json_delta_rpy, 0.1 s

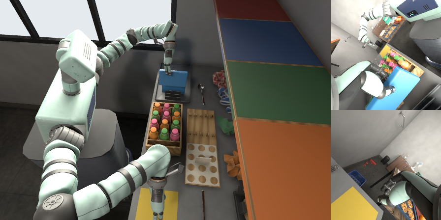R 441 -443 941, -2 -13 -99, -14 -98 14, 11, tips 13 27 105, 18 51 105, 3 52 105. L 519 186 1032, 11 -2 -99, 15 99 -1, 14, tips 14 -25 104, 18 -52 105, 2 -52 105. Base. Camera 449 -569 1645, 5 63 -77, 100 -6 1

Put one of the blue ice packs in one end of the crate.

{"right": {"grip": 0.13}, "left": {"position": {"x": -3.9, "y": -16.5, "z": 0.2}, "grip": 0.00}}
